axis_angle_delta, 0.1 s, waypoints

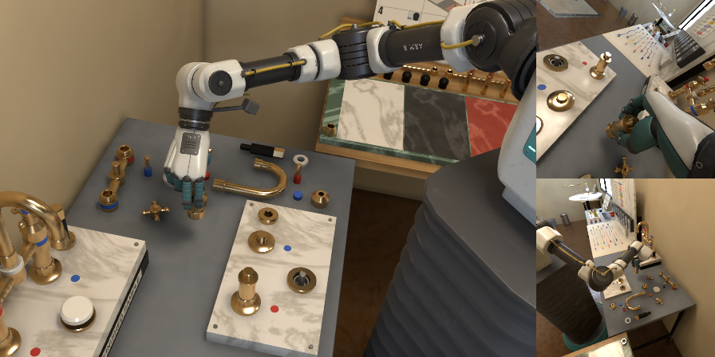R 397 -433 130, 0 0 -100, 55 83 0, 22, tips 16 28 124, 24 64 125, 6 65 125, -10 42 56, -22 42 51. Base. Camera 701 304 938, -39 -62 -69, -88 46 8

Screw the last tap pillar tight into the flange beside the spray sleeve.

position: -0.5 0.9 0.2; rotation: 0.03 0.05 1.00 5.9; gripper: 0.8; thumb: 0.1 1.9 -0.6; index: -0.2 -0.8 -0.2; middle: 0.0 -0.9 -0.3; ring: 0.0 -0.1 0.0; little: 0.1 -0.1 0.1
base: 0.0 -0.1 0.0
